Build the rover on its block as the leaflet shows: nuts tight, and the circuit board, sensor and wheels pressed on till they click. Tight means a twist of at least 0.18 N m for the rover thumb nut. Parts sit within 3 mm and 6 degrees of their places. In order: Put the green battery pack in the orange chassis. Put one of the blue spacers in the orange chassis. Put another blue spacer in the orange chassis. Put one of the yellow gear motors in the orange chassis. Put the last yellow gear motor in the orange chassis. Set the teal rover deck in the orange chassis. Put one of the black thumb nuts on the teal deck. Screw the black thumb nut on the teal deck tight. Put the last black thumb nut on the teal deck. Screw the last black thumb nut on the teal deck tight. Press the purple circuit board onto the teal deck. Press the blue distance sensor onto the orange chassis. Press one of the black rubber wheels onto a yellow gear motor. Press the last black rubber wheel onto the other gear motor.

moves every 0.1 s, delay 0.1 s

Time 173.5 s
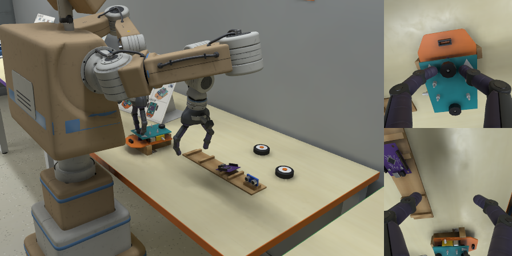C523 R503631515494599512412500452080t500451646i500548647e529545461 L457637567500600500444501583032t500525646i500476646e434545610

L499500500500467500500
L499499500500487500500
hold
hold
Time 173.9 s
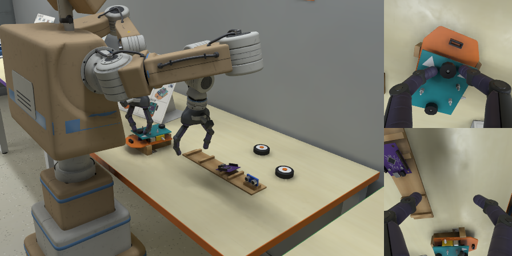C523 R503631515494599512412500452080t500451646i500548647e529545461 L457638567500600500416500554032t500525646i500476646e434545610

hold
L498498500500501499500t500496500i500504500
hold
Lt500496500i500504500
L499499500t500497499i500505499
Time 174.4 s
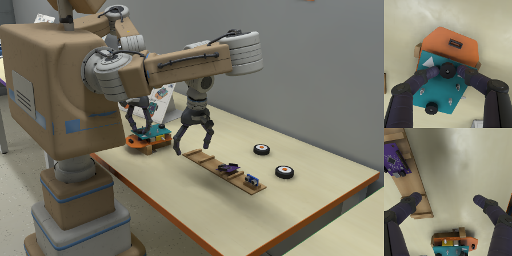C523 R503631515494599512412500452080t500451646i500548647e529545461 L457637567501600500416501555026t500522646i500479646e434544610

Lt500488496i500518493
Lt500479491i500530486
L499499500500502500500t500478490i500532484
L499499500500514500500t500480491i500529486e500495498
L499499500500528500500t500482492i500526488
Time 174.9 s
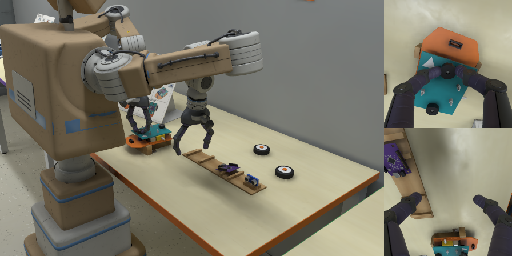C523 R503631515494599512412500452080t500451646i500548647e529545461 L457637567501600500418501558019t500518645i500483645e434545610

L498499500500542500500t500484494i500524490
L498499500500551500500t500485494i500522491
L498499500500557500500t500486495i500521492e499491497
L498499500500558500500t500483493i500525489
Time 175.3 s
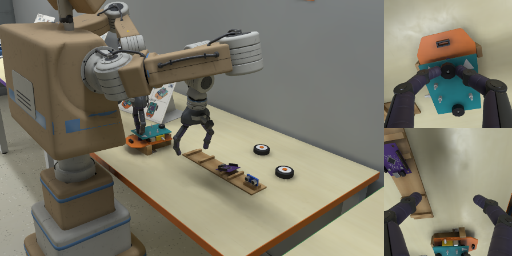C523 R503631515494599512412500452080t500451646i500548647e529545461 L456638566501600500470501595019t500518645i500483645e433542609

L499499500500557500500t500473486i500537478
L499499500500557500500t500470484i500540475e500491494
L499499500500557500500
L498499500500558500500
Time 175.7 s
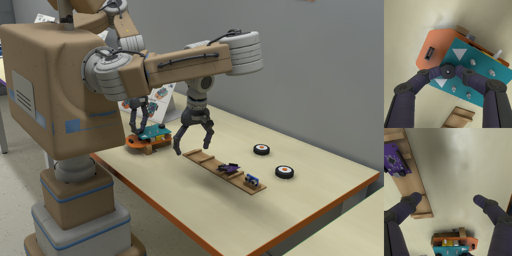C523 R503631515494599512412500452080t500451646i500548647e529545461 L455638567500600499552501586018t500517645i500483645e433538607

L498499500500557500500i500540476
L499499500500557500500t500472485e500491492
L499499500500557500500
L498499500500558499500
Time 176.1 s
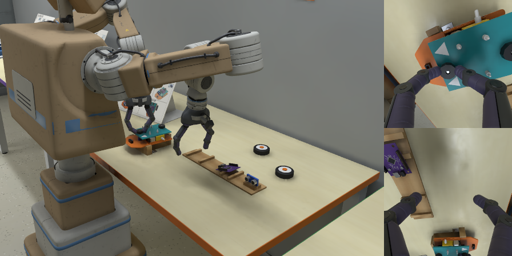C523 R503631515494599512412500452080t500451646i500548647e529545461 L455638567499600500598501519017t500517645i500483645e433534604

L498499500500558499500e499491493
L499499500500558500500
L499499500500557500500
L498499500500557500500
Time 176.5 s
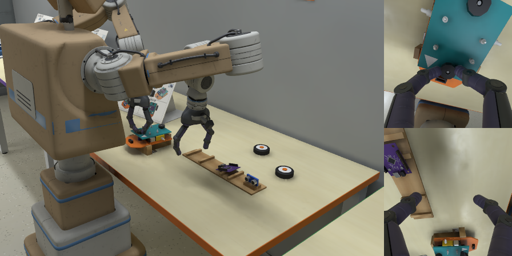C523 R503631515494599512412500452080t500451646i500548647e529545461 L455638568499600500579501439017t500517645i500483645e433530601

L498499500500558500500e499497499
L498499500500555500500
L498499500499543500500t500471484i500541474
L498499500500528500500e500502503
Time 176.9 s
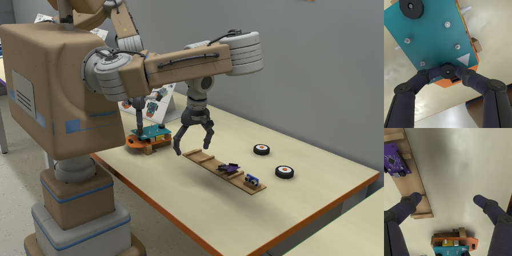C523 R503631515494599512412500452080t500451646i500548647e529545461 L456638569500600501510501400017t500517645i500483645e433528599

L499499500500521500500e501506506
L499499500500520500500
L498499501500520500500
L498499501500520500500
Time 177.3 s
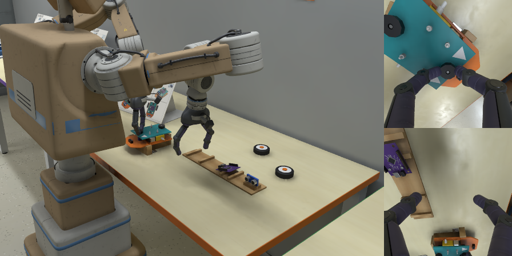C523 R503631515494599512412500452080t500451646i500548647e529545461 L456638569500600501481501402017t500517644i500483645e433529600

L499499501500520500500
L499499501500520500500
L499499501500520500500
L499499501500520500500e500502503
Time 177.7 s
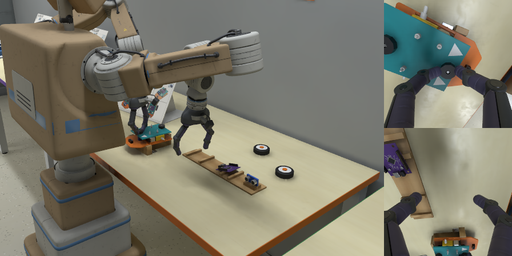C523 R503631515494599512412500452080t500451646i500548647e529545461 L457638568500600501450501414017t500517645i500483645e432528599

L499499500500520500500e501505505
L499499501500519500500
L499499501500515500500
L498499501500511499500
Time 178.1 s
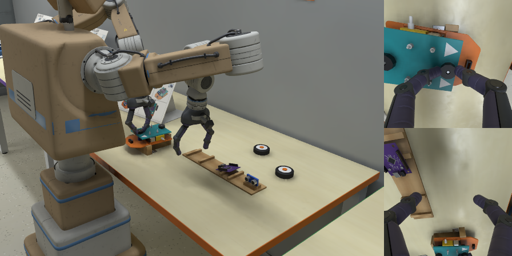C523 R503631515494599512412500452080t500451646i500548647e529545461 L457638568500600501428500431017t500517645i500484645e433529600

L498499501500508499500
L499499501500507500500
L499499500500507500500
L499499500500506500500
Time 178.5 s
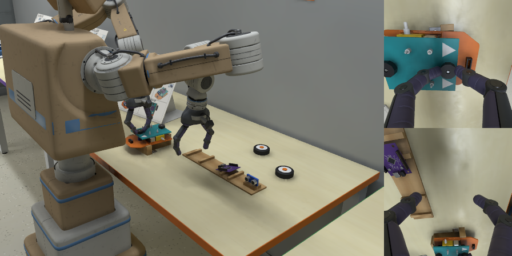C523 R503631515494599512412500452080t500451646i500548647e529545461 L457638568500600501420501440017t500517645i500484645e432528599

L499499501500507500500
L499499500500499500500
hold
hold
